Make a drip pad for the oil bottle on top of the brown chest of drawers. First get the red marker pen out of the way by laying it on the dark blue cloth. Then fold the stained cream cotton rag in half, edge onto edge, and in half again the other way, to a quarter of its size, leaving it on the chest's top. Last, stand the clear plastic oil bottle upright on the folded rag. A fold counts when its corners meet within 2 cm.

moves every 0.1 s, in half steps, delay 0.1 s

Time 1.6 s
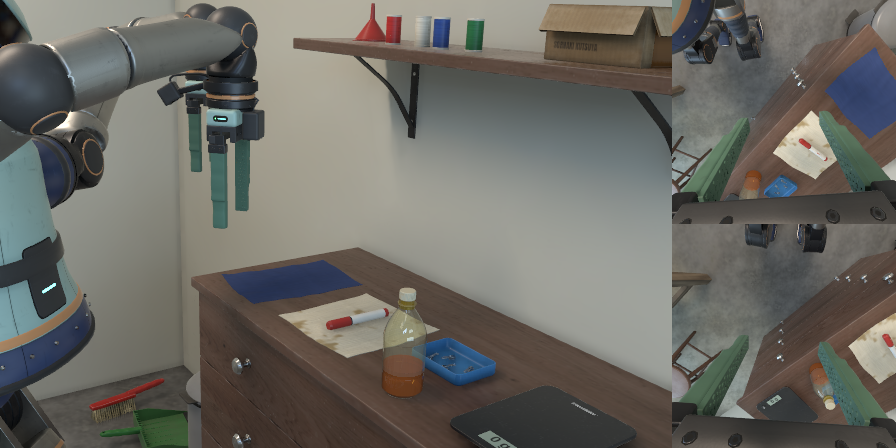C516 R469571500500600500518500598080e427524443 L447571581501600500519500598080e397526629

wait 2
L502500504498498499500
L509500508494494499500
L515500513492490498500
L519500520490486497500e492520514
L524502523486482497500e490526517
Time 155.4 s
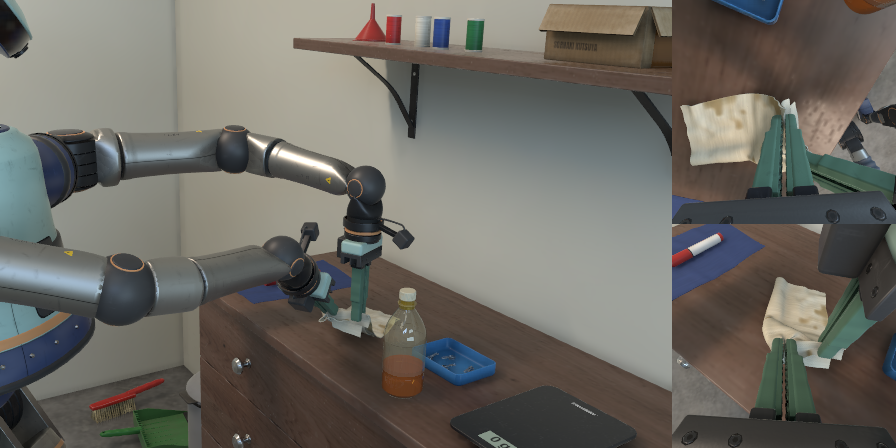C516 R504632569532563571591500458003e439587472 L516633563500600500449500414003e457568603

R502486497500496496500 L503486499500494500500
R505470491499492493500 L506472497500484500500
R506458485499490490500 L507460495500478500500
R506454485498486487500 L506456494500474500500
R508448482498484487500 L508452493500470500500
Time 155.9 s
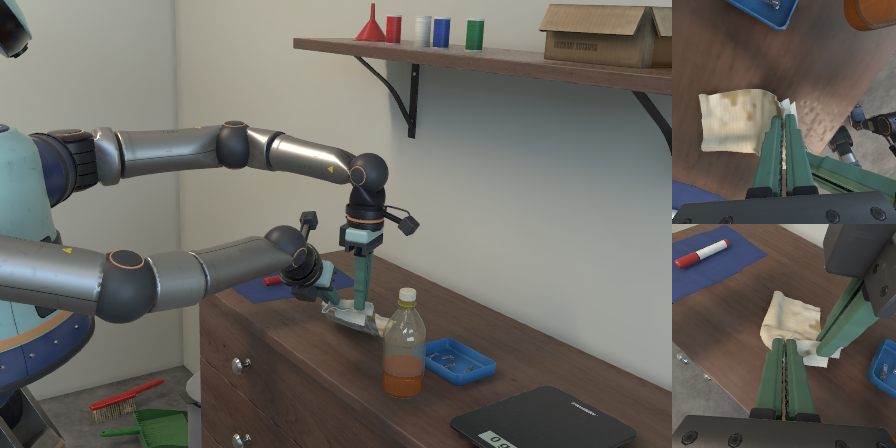C516 R505623566531561573594493466003e440584468 L517625562500600500463500407003e457564602

R510446478498484487500 L509450492501466503500
R510450478499484486500 L509456489501466503500
R510456478498482483500 L509460489500466500500
R510460478497482485500 L509462489501466498500
R510462478499484486500 L507464488500466500500
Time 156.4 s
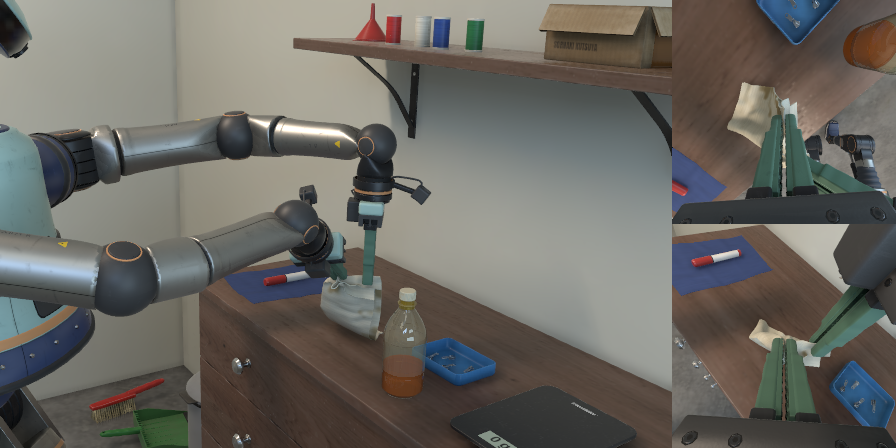C516 R508610560528559576596479481003e442580463 L520613560500600500494500400003e459559598

R509464475499484486500 L508466486500466500500
R510464474497482485500 L509468484500466500500
R513464473497482485500 L509466484502466501500
R513466473499484486500 L508466482502466501500
R511468472499484486500 L508472482500466500500
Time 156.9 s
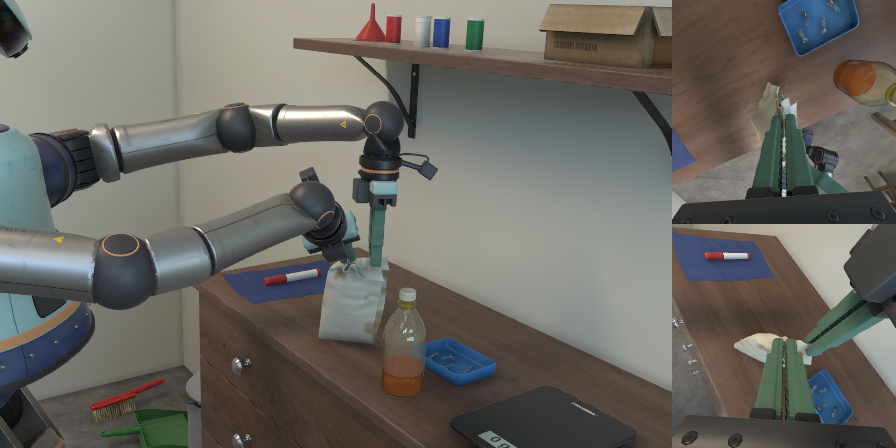C516 R510601554524556579594466496003e442577461 L522604556500600500524500403003e460556592

R513468473497484485500 L507474483500468500500
R513470473497484485500 L507476483500468500500
R510476474498486487500 L507478483500470500500
R510480478499488490500 L506482485500476500500
R508482482500490491500 L504484489500480500500
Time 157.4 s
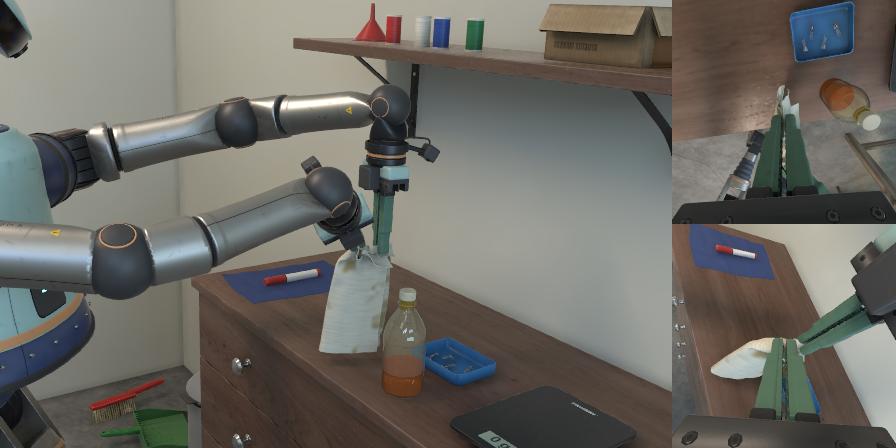C516 R514593546519554582588453510003e443573460 L524597551500600500552500415003e461552584

R505486487499492493500 L502488492502484501500
R506492490498496495500 L502494492502490501500
L502498497
hold
L500500500
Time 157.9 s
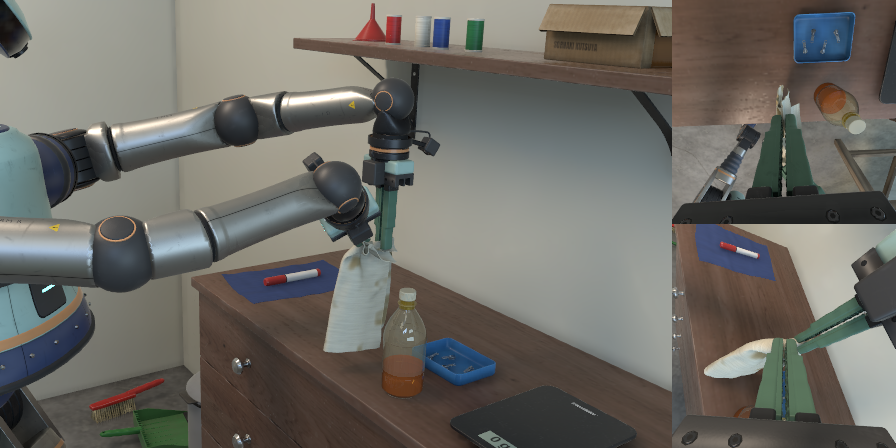C516 R515591544518554582585450514003e443572460 L524595550500600500559500419003e462551581

hold
hold
hold
R500498500500498500500
hold
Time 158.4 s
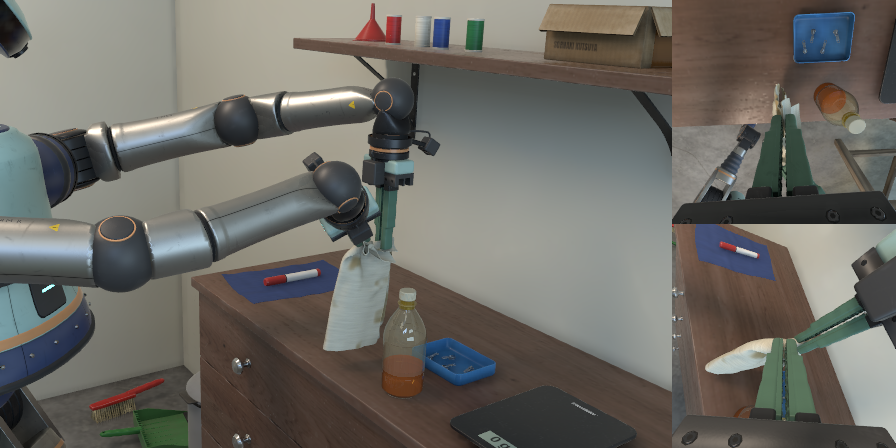C516 R515591544518554582585450514003e443572460 L524595549500600500559500419003e462551581

hold
hold
hold
hold
hold
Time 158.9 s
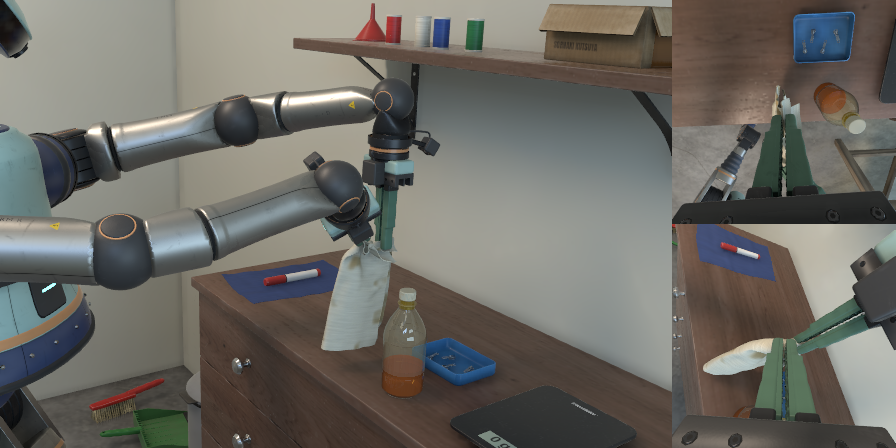C516 R515590544518554582585450515003e443571460 L524595549500600500559500419003e462551581

hold
hold
hold
hold
hold
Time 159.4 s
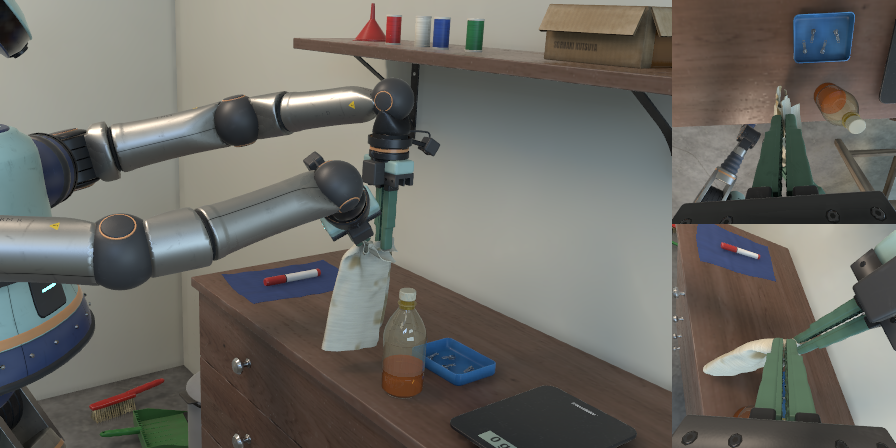C516 R515590544518554582585450515003e443571460 L524595549500600500559500419003e462551581

hold
hold
hold
hold
hold
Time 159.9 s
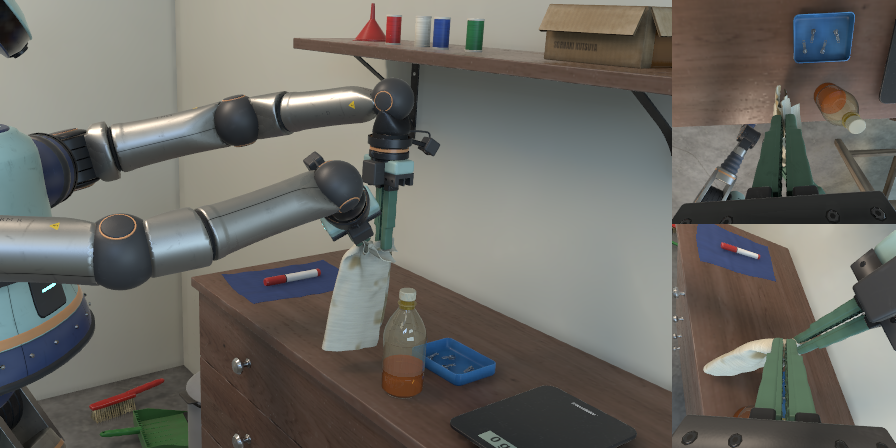C516 R515590544518554582585450515003e443571460 L524595549500600500559500419003e462551581

hold
hold
hold
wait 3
R504502500500502500500 L503502502
R508504502500504500500 L508502502
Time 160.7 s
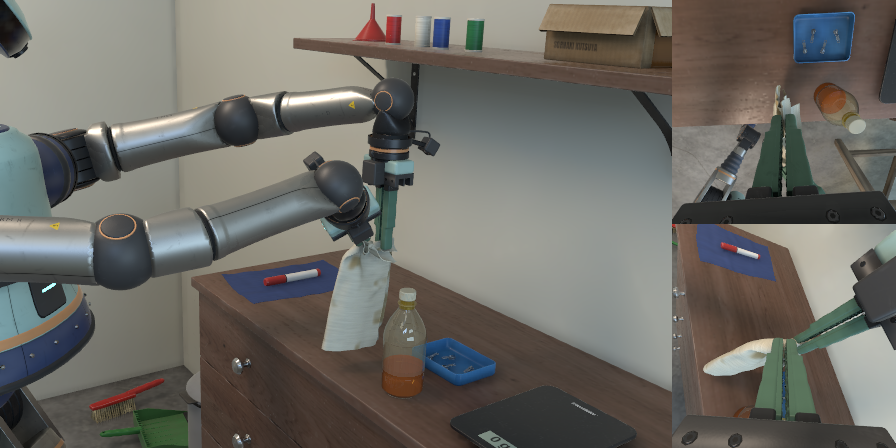C516 R515591544518554582585450514003e443571461 L524595550500600500559500419003e462551581

R514506503500504500500 L514506503500498500500
R520506505500506500500 L519508506
R524506507 L524508507
R522508506500504500500 L522508506
R516506504500504500500 L516506504
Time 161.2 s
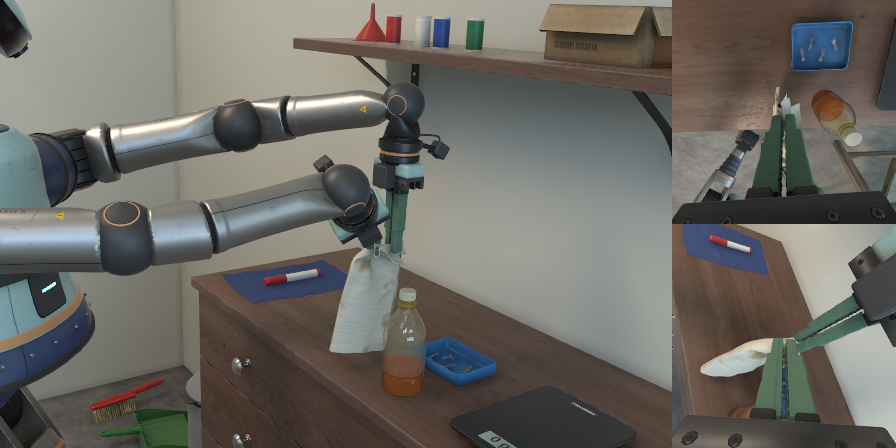C516 R520592545521554581586450511003e442569467 L529597551499600500560500420003e463552575

R510506503498506499500 L509508505
R499522511 L499522511
R486540520 L486538520
R468544537500502500500 L468542537
R454538550 L454538550
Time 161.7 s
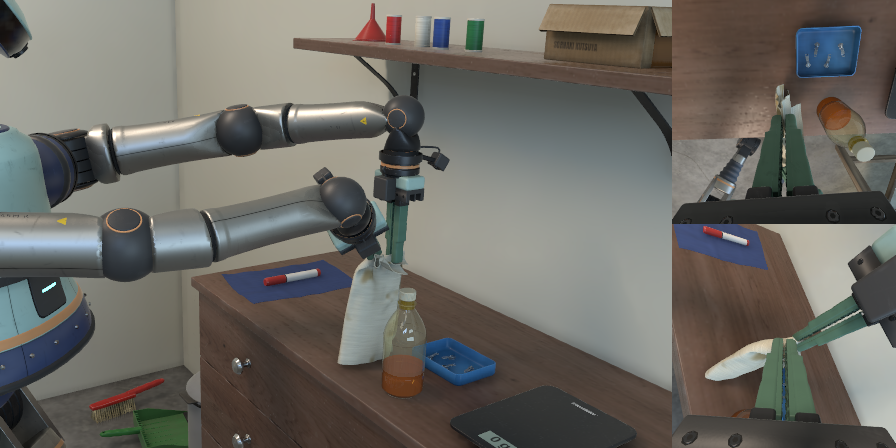C516 R519598549524555580586450509003e442572468 L528604554500600501559501420003e463554578

R443540560 L443538560
R439542567502500501500 L438542566
R437552568 L437552568
R440562565500502500500 L441562563e450520584
R448568556 L449568554
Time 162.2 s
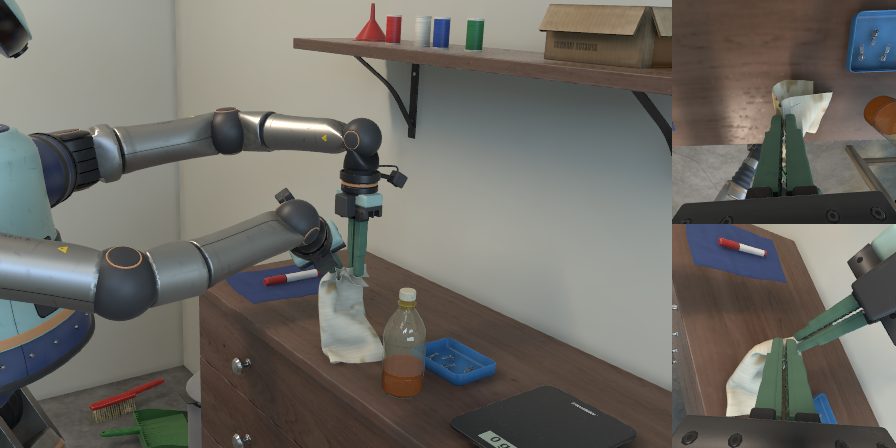C516 R502613567525555580586450507003e441584465 L511618573501600500559500420003e451561612

R459568544 L457568544
R468564532 L467564534
R476558526500502500500 L476558526
R487540515 L487542515
R493520508 L494520506
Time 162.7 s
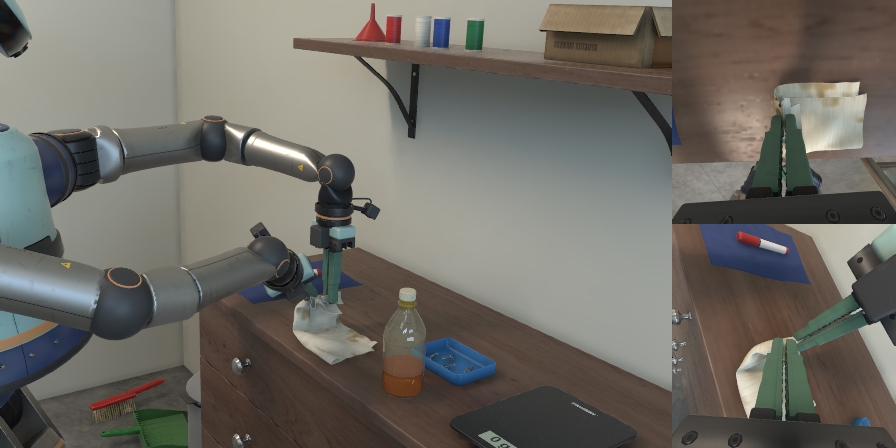C516 R494628576526555580586450506003e438591469 L503633581500600500559500419003e444566621

L499504502
hold
R501500498
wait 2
R501500498
hold
